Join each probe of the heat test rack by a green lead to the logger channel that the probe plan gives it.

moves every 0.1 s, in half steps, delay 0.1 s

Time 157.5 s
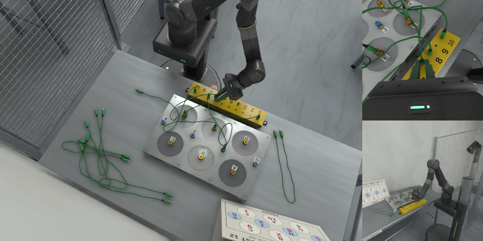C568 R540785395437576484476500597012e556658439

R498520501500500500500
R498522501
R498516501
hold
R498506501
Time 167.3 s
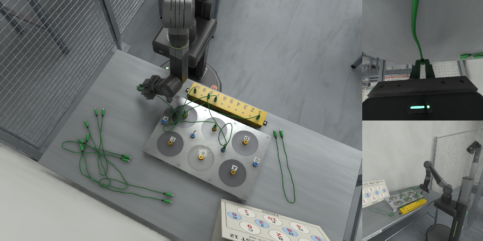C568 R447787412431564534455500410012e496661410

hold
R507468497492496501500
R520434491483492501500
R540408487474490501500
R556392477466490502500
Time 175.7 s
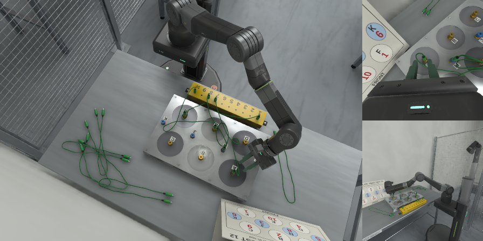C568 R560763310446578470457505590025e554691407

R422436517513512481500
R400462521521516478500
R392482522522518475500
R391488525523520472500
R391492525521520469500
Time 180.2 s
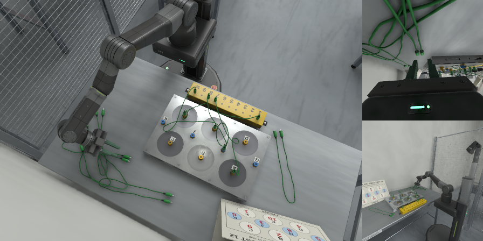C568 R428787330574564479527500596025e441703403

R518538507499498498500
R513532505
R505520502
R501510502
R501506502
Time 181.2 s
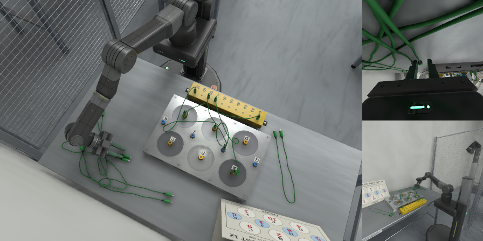C568 R432797331574564480527499596025e441708401

R512498488
R520498491
R525498493
R521500497
R513498501500500500475
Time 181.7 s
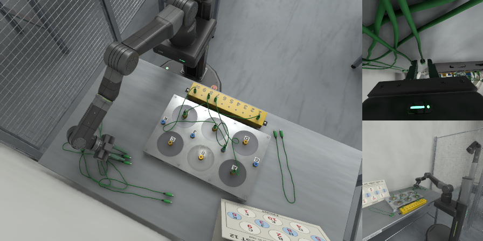C568 R436797327575564480527499596025e444708400

R507498501
hold
hold
hold
R499492503
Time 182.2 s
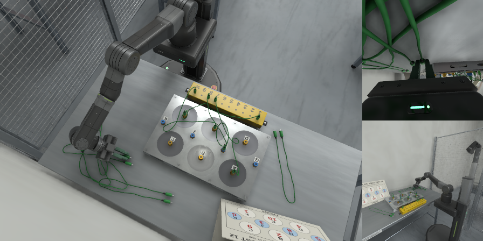C568 R437797327575564480527499596012e444708399

R497484503
R494472505
R491462504
R489460505
R491466504
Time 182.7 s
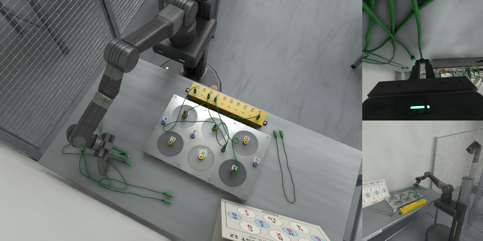C568 R435792328575564480527499596012e444704401

R495480502
R501492502
hold
hold
hold
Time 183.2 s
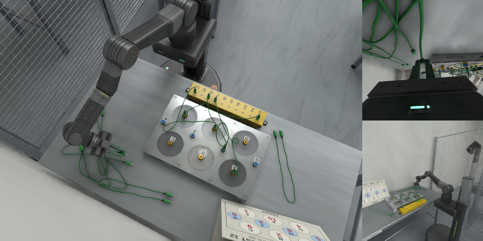C568 R434787328575564480527499596012e444702402

hold
R503472503499500503500
R508444507501500506500
R518424516512504512500
R527422521527508516500
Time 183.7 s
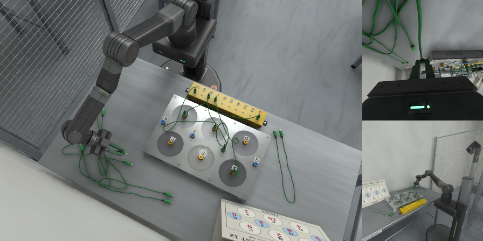C568 R435779329572566480527499596012e447692404

R530430524534510522500
R528444525535512524500
R529452526533514525500
R533456529534516527500
R537460534532516527500
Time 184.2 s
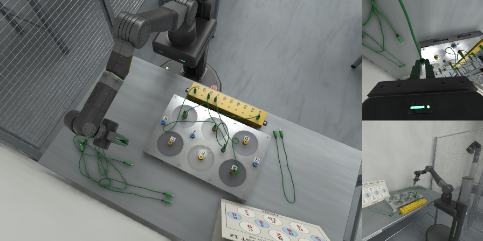C568 R443763336555584496541477588012e462673408

R540464535530514528500
R542468536531514530500
R546474539529514531500
R547482541527514532500
R547486541526514534500
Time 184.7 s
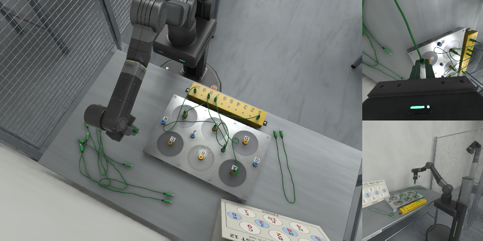C568 R455754345530594516561468572012e478662413

R547494541525512537500
R547500542523510538500
R547506541519508538500
R544512540517506538500
R540522537518506540500
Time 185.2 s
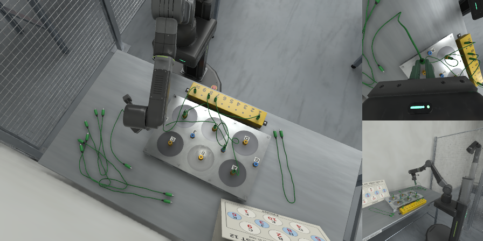C568 R468754356499594534578479559012e494657415

R537530534516504541500
R532546532516502541500
R526560530517500538500
R518564520516498526500
R510558513512498512500
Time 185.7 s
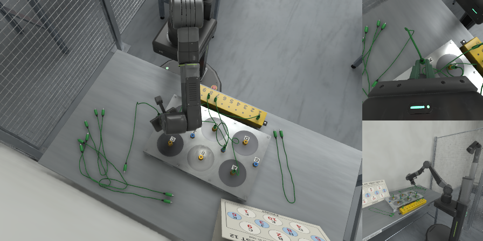C568 R476765363469582548583499555012e505663409

R504542509508498503500
R501528506504500500500
R500514504
R501508502
hold
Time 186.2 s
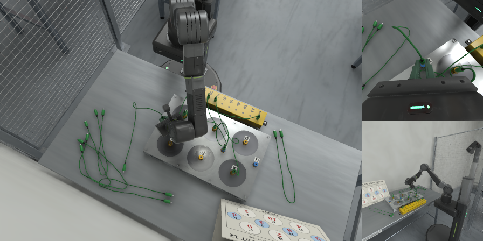C568 R478776365464576554583500556012e508671402

R499500503
hold
hold
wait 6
R497498503
hold
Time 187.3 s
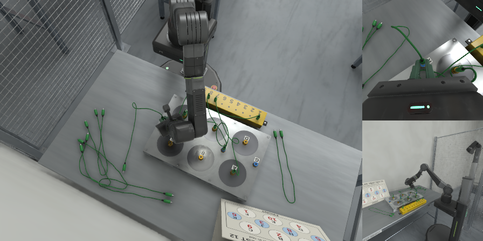C568 R478776365464576554583500556012e508671402

hold
hold
R499506503
R497514503501500502500
R497512503
R498508501
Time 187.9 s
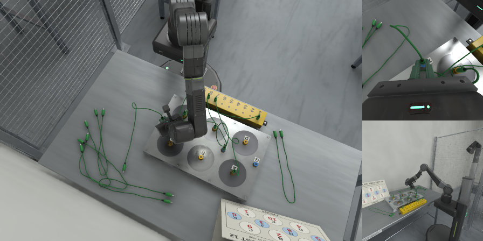C568 R477778365464576554583500556012e508672402

R499508503
R499510503
R499512503
R499516503
R499520503
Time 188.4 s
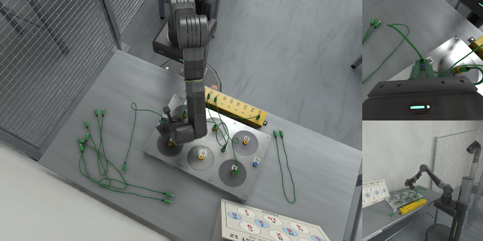C568 R477781365463576554583500556012e508674400

R499522503
R497516503
hold
R497506503
R497498503
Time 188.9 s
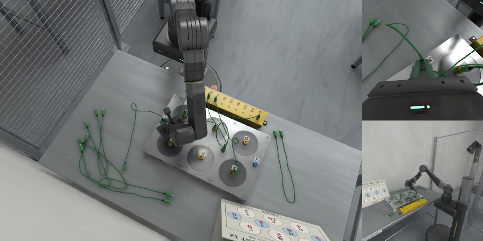C568 R477782365463575555583500556012e508675399

hold
R499496503
hold
hold
R499498503
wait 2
R499500503500500500513
hold
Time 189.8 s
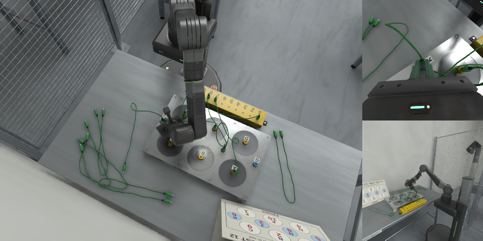C568 R477782365464576554583500556012e508674400

hold
hold
R500488491496500500500
R504470470488498499500
R495466454481502491500
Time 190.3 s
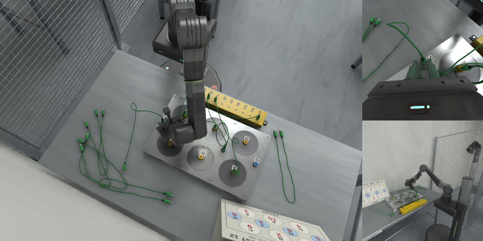C568 R478781363464577552583501556025e508674400

R475482450474510481500
R464496453470514472500
R469504466470512467500
R478506475467510466500
R479504479465510465500
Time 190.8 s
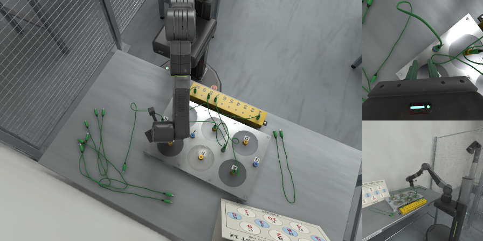C568 R471778350490595529588494548025e496667405

R479502477464512468500
R476502476463514471500
R473504475462516473500
R473500473461518476500
R471500474461518480500
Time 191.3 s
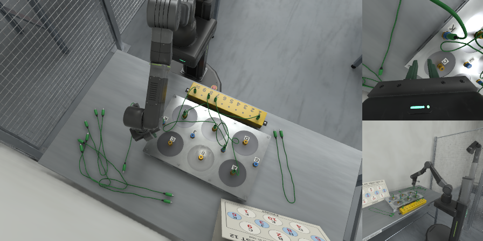C568 R464779343519598493591486539025e483662412

R467498471459520486500
R465498470458524490500
R463498471459526492500
R458500470461528496500
R456500469463532501500
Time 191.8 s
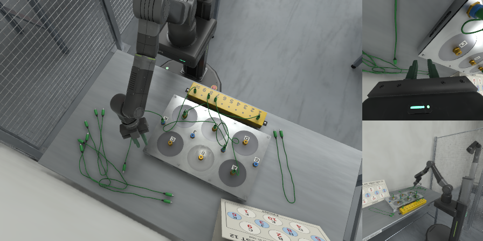C568 R455780335522587456596489524025e476660416

R451504469466534507500
R449506468470536511500
R446512472476532511500
R449520475485522507500
R458524479494514505500
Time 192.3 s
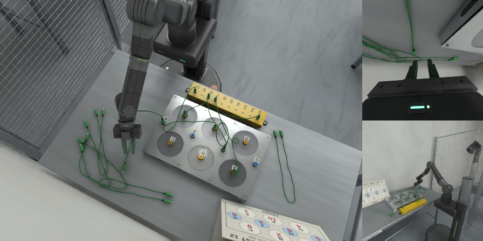C568 R441782326498572431600499495025e471662415

R472520486
R486514493500502500500
R492508497
R497506499
hold
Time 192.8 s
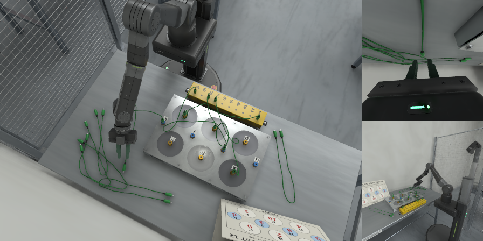C568 R435787323494571430600500491025e467668411

hold
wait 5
R500504491
R499514478
R499528463498500501500
R499536459
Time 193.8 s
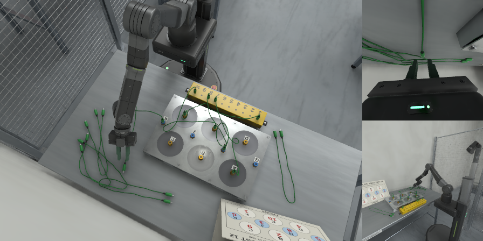C568 R434789320494571430600500491025e467670409

R499530472
R500520489
R501512497
R500508500
hold
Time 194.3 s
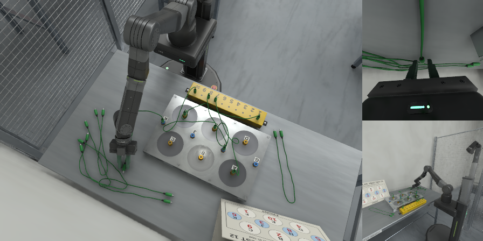C568 R434796314493570429600500491025e466678403

R499500503500500500475
R501500502
hold
hold
hold
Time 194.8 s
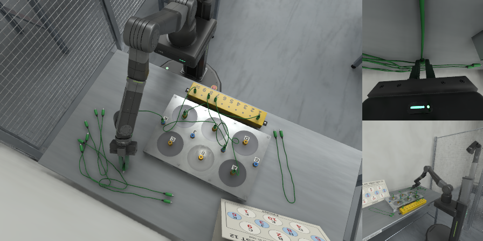C568 R434797314493571429600500491013e466679403

hold
R501496502
R500492504
R501486506
R500472511
R501462513
R501458513
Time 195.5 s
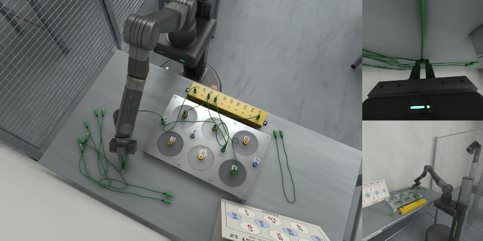C568 R434794315493571429600500491012e467676404

R503466512
R501480508
hold
hold
R501468502496500502500
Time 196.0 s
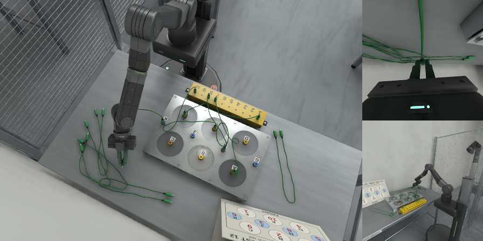C568 R434787317493571429600500491012e468671408

R503436503493498503500
R512406508493494503500
R524392514494490505500
R541388523498484505500
R557398534504478505500
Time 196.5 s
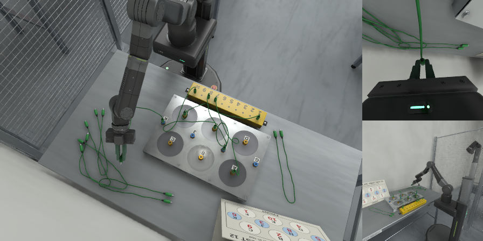C568 R437768318494567426600503495012e472660417

R572416544510472507500
R586432551514470507500
R596448558519468509500
R600460563524466509500
R604472565525466511500
